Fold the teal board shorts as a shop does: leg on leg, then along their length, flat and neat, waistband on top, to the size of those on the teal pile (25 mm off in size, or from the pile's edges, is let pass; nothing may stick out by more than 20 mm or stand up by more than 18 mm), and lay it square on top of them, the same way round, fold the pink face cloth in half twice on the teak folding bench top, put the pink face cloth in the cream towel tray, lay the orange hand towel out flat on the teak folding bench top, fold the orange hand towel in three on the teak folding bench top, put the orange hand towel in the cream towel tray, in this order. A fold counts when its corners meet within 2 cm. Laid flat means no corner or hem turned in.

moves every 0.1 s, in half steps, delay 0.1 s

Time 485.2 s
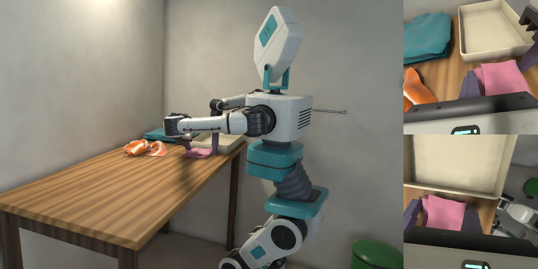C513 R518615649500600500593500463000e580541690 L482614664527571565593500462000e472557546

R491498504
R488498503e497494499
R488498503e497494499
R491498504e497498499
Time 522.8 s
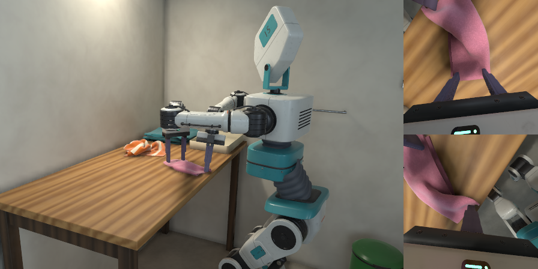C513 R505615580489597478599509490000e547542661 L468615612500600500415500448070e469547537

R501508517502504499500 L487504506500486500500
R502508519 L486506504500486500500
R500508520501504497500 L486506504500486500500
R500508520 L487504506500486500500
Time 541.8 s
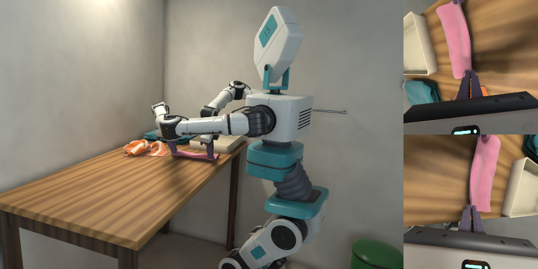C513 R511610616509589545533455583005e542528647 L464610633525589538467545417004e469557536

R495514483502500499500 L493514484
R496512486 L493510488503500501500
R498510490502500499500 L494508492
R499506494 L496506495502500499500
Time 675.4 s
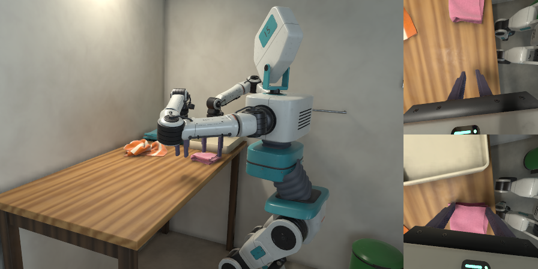C513 R513612637500600499576500435094e570521680 L478595572505599513593500462030e473549490

R500476496496492502500
R502478490495488502500
R502482484493486503500
R501486482493486503500
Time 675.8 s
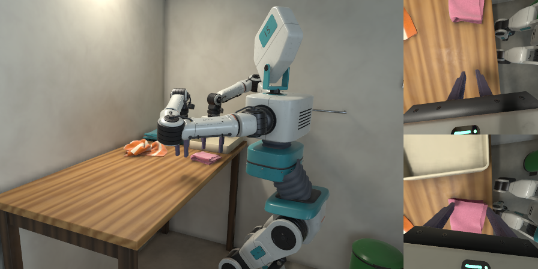C513 R513606635499600496580499440099e572520681 L478595572505599513593500462030e473549490

R502488484495490502500
R503492488496494502500
R500496491496496502500
R500498496498498501500
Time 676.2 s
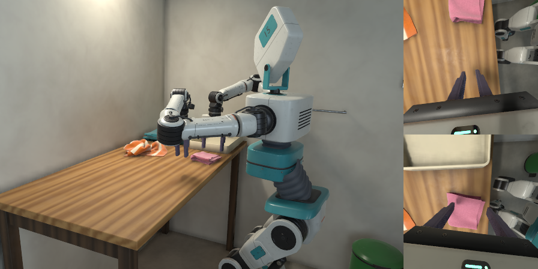C513 R514604632497600492584498446099e574520682 L478595572505599513593500462030e473549490

hold
hold
R500500500500496500500
R500500500500492500500
R502502499500488500500
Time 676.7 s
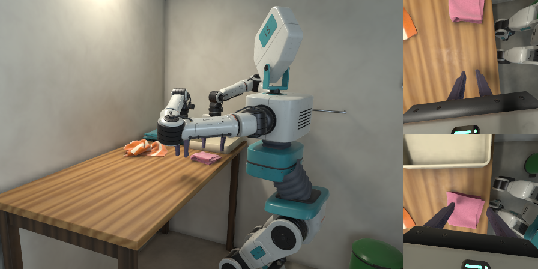C513 R514604632497600492585498447099e574520682 L478595572505599513593500462030e473549490

R502502499500482500500
R502500499503476501500
R504500498503470501500
R504500498501468502500
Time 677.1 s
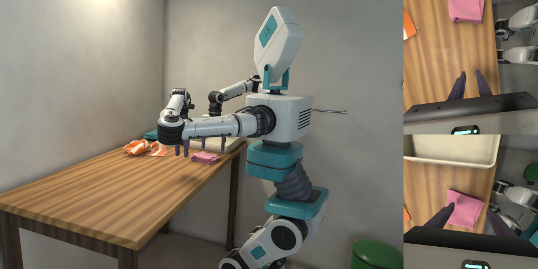C513 R514604632498600492590498457099e573521682 L478595572505599513593500462030e473549490

R504500498501468502497
R504500498503468501500
R504500498502468499496
R502502499500468500500
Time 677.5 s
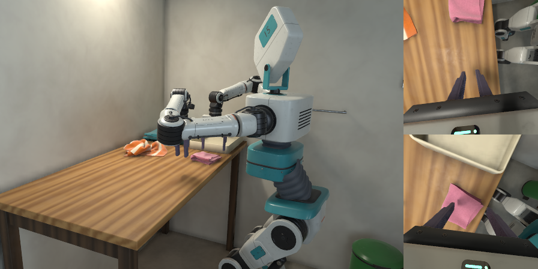C513 R515604631499600493598500481099e573522682 L478595572505599513593500462030e473549490

R502502499501468502500
R504500498503468501500
R504500498503468501500
R502502499501468502500
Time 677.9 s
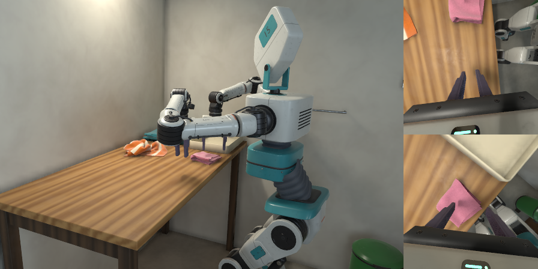C513 R516604631500600493600500506095e572523682 L478595572505599513593500462030e473549490

R502502499501466502497
R502500499503466501500
R502500499502468499500e497496497
R502502499500468500500
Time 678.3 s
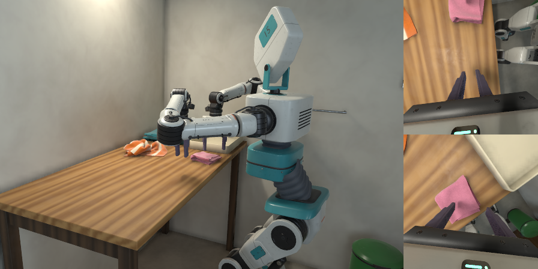C513 R516604631500600495595501532095e572524682 L478595572505599513593500462030e473549490

R502502499501468502495
R503502501503468501500
R502500499503468501495
R502500499501468502500
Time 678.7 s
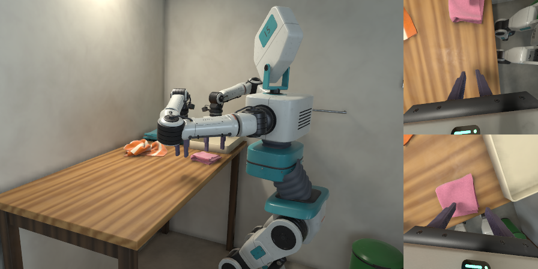C513 R517605631501600496584501554089e571524682 L478595572505599513593500462030e473548490

R502502499501468502500
R502502499503468501500
R502502499503468501500
R500502500500468500500
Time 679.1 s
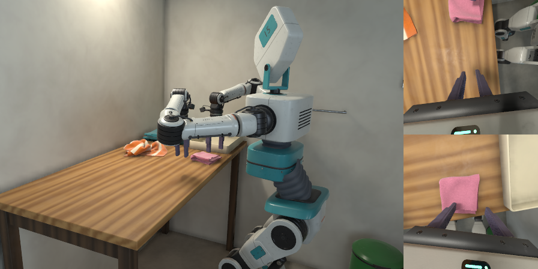C513 R517605630501600498565501576088e571525682 L478595572505599513593500462030e473549490

R501502502500468500497
R501502502501468502500
R500502500503468501500
R500502500503468501496
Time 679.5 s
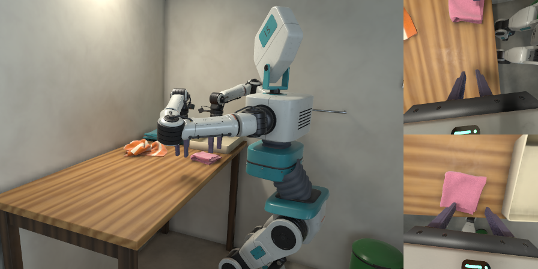C513 R517605631500600499544501590088e571526683 L478595572505599513593500462030e473548490

R500502500501468502500
R500502500500468500500
R500504500500468500500
R498506501500468500500
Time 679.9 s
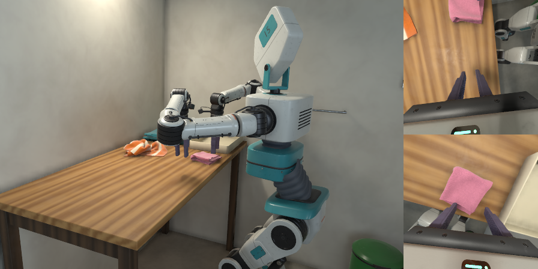C513 R517606631500600500523500597084e570527683 L478595572505599513593500462030e473548490

R500506500500468500500e500500500
R500508500500468500500
R500510500500468500500
R500512500500474500500
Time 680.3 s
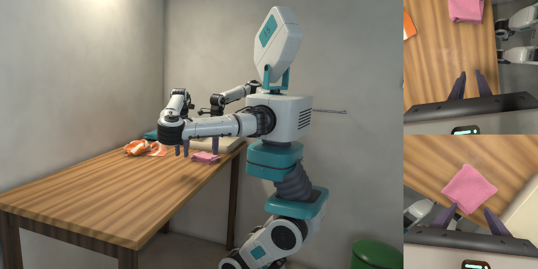C513 R517607631500600500495500600084e570528683 L478595572505599513593500462030e473549490

R500514500500482500500
R500518500500490500500
R500520500
R500520500
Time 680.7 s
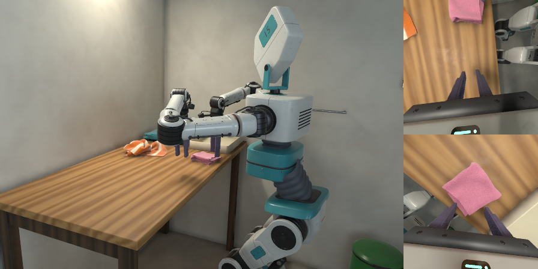C513 R517610631500600500480500598084e570531683 L478595572505599513593500462030e473549490

R500518500
R500512500
R500508500
hold
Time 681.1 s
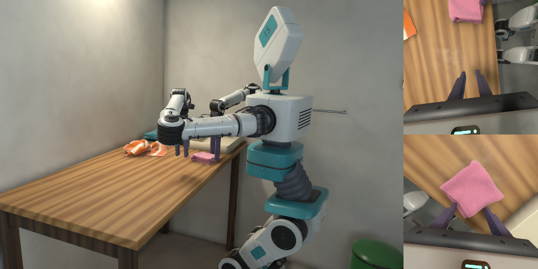C513 R517614631500600500480500598084e569532683 L478595572505599513593500462030e473549490

R500502500
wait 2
R501502497500500500495
R501502497500500500490
R500500496500500500490
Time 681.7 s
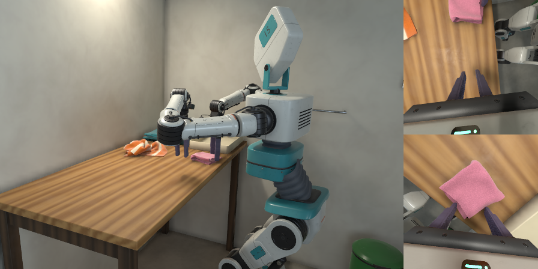C513 R517615630500600500480500598084e569533683 L478595572505599513593500462030e473549490

R500500496
R501500497
R501502497
R501504497
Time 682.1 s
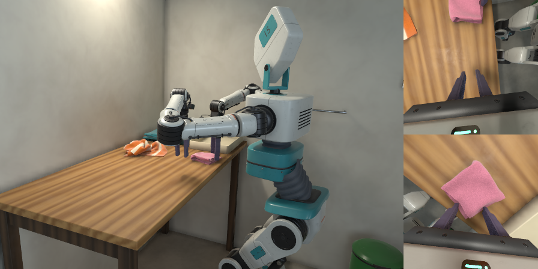C513 R517615630500600500480500598074e569533683 L478595572505599513593500462030e473549490

R499506498
R500506500
hold
hold
hold
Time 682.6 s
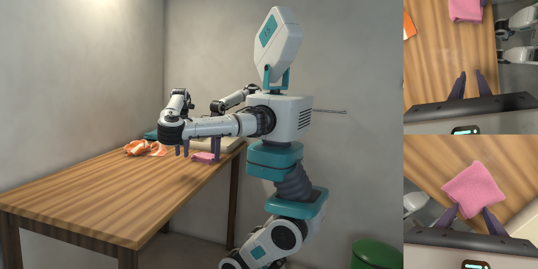C513 R517615629500600500480500598074e568533683 L478595572505599513593500462030e473549490

R500504500497500499500
R500506500493500499500
R500506500495500498500
hold
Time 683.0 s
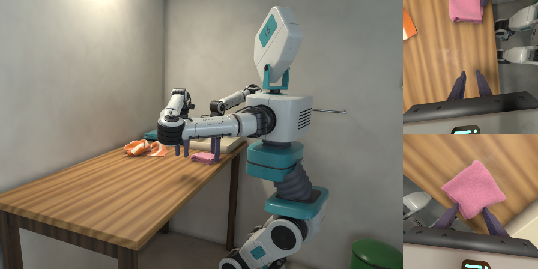C513 R517615629500600496480504598074e570534684 L478595572505599513593500462030e473549490

hold
R500504500500500500495
R501504497
R503506497502500499490
R502506495502500499500
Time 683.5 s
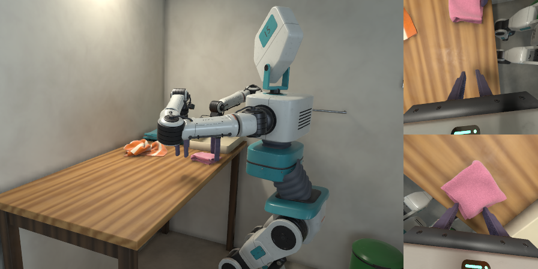C513 R517616629500600495480505598070e570534684 L478595572505599513593500462030e473549490

R501504497500500500497
R502506495
R503506497502500499500
hold
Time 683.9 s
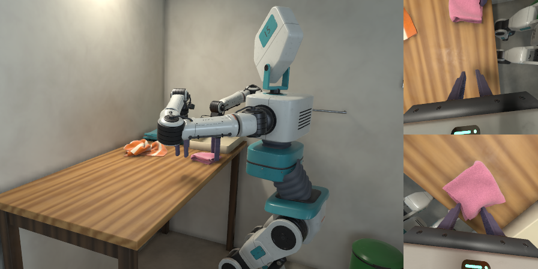C513 R517616628500600495480505598061e570534684 L478595572505599513593500462030e473549490

R501506497
hold
hold
hold
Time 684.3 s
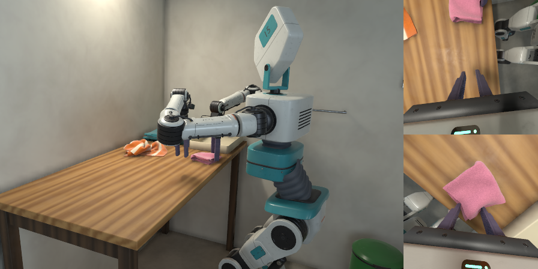C513 R517616628500600496480504598061e569534683 L478595572505599513593500462030e473549490

R502502499
R503498501499500498504
R501492502
R499484503501500497506
R499474503
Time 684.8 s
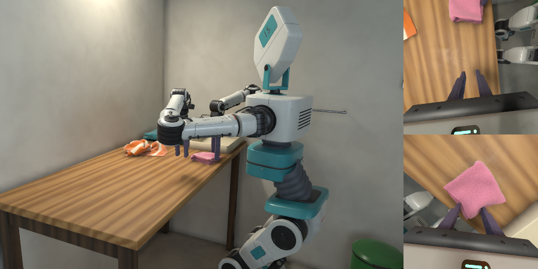C513 R518614628501600495480505598063e569534684 L478595572505599513593500462030e473549490

R500468504
R499474507500508500500
R496482506499516498500
R492486508501524497500
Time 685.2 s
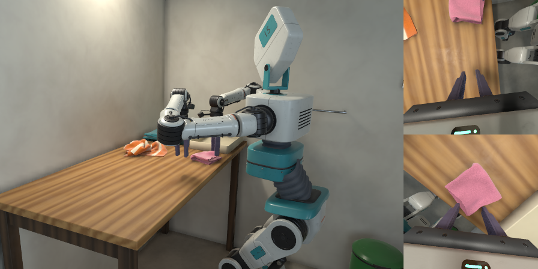C513 R518608629502600496484505599067e570531684 L478595572505599513593500462030e473549490

R489490509501530497497
R487492510501532497500
R483492512501532497500
R481492512501532497500
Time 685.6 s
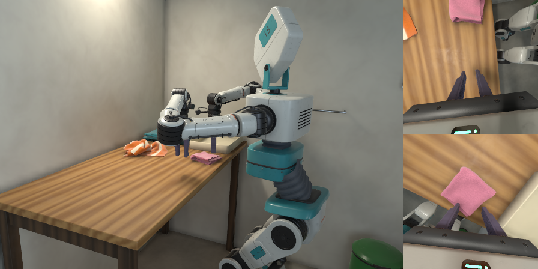C513 R515606631503600496507504600067e570530683 L478595572505599513593500462030e473549490

R480494515501532497500
R479496516501532497500
R478496514501532497500
R478496514501532497500
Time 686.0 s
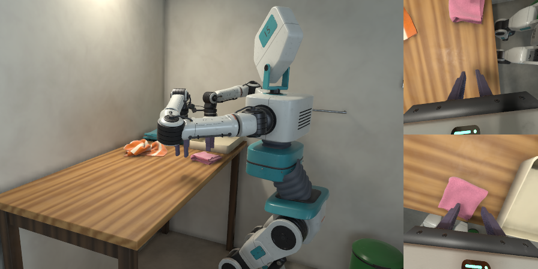C513 R510605635504600495532503595064e568529682 L478595572505599513593500462030e473549490

R478496514501532497496
R480496513499532498500
R481498512499532498495
R483500512501532497500e492492492
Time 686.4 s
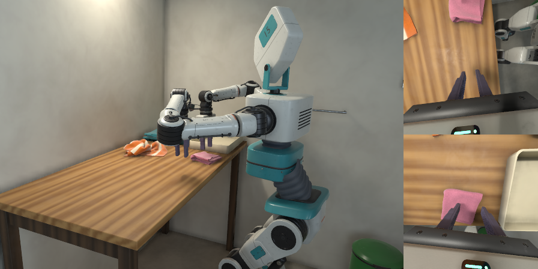C513 R506604638505600494554502584063e566529680 L478595572505599513593500462030e473549490

R483500512503532497500
R485498511501532497500
R489500509500532496500
R488502507500530496500
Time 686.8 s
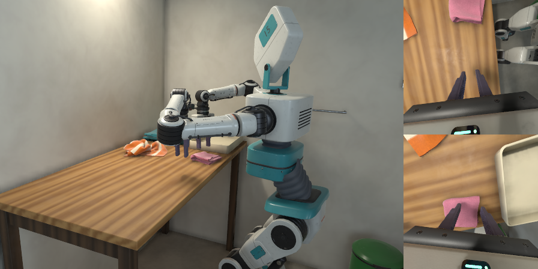C513 R502604640506600493574500568059e565528679 L478595572505599513593500462030e473548490

R488502507502530495496
R489500509502532495500
R489498509500532496495
R488500507501532497500
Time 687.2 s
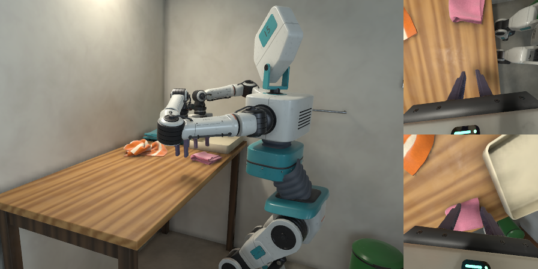C513 R500604642508599493586496550059e562528677 L478595572505599513593500462030e473548490

R490502507503532497500
R490500507502532495500
R490500507500532496497
R492502506500530496500
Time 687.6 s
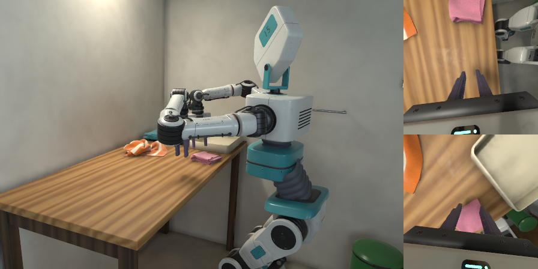C513 R497604644510599491597492524051e561528675 L478595572505599513593500462030e473548490

R492502506501530497500
R493500505501526497500
R495500504501520497500
R496500502501514497500
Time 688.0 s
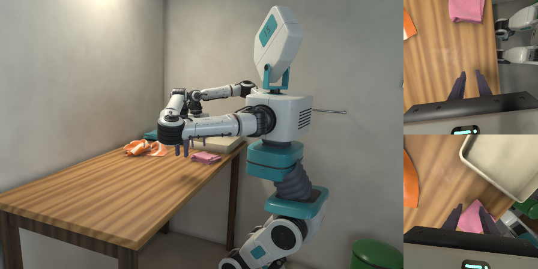C513 R496604645510599490599490505051e560528674 L478595572505599513593500462030e473548490

R498500501501508497500
hold
hold
R501502497501504502500
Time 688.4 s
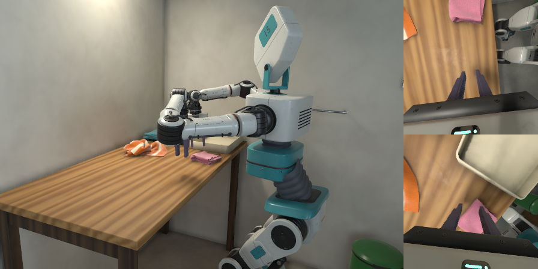C513 R495604645511599489599488498051e559528674 L478595572505599513593500462030e473548490

R500500496501508502500
R501500493502512499500
R502500488504516498497
R501500482504522498500
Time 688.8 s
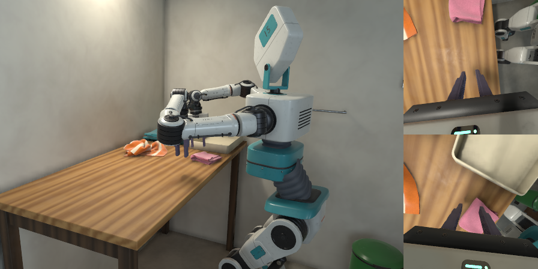C513 R496604644511599490599488490051e559528674 L478595572505599513593500462030e473548490

R500500480504526498500
R501502482504528500500
R501500482504530500500
R504500483505532498500
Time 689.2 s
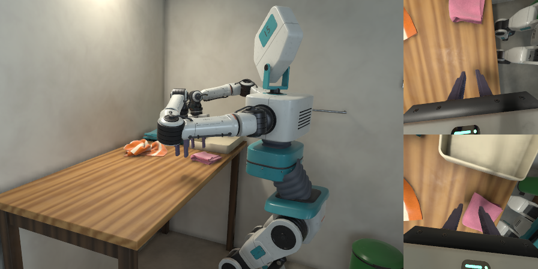C513 R496604640509599491595489470048e559526673 L478595572505599513593500462030e473548490

R504502483505530498500
R502502484504530500500
R501502487504528500500
R503512486504520498500e493494490
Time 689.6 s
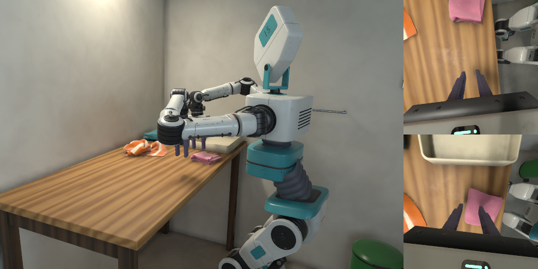C513 R496605636508599493585490448048e558524671 L478595572505599513593500462030e473548490

R503522486502510499500e492500491
R500528491500504500500
R501532497
R500530500
